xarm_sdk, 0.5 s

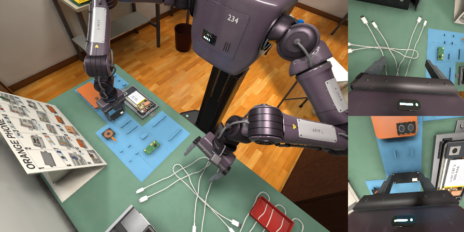R 496 -226 18, 0 0 -100, -100 -2 0, 71. L 451 223 126, 40 -15 -91, -3 -99 15, 110. Base. Camera 676 269 719, -43 -35 -83, -69 72 6
right.set_servo_cartesian([495.8, -226.1, 17.8, -180.0, 0.0, -89.0])
right.set_gripper_position(547)
left.set_servo_cartesian([451.0, 223.4, 125.6, 170.4, -23.2, 2.1])
left.set_gripper_position(850)
base.move(0.0, 0.0, 0.0)

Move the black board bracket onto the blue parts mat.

right.set_servo_cartesian([495.4, -226.2, 17.1, -179.9, 0.0, -89.0])
right.set_gripper_position(663)
left.set_servo_cartesian([451.1, 223.5, 125.4, 170.4, -23.2, 2.1])
base.move(0.0, -0.1, 0.0)
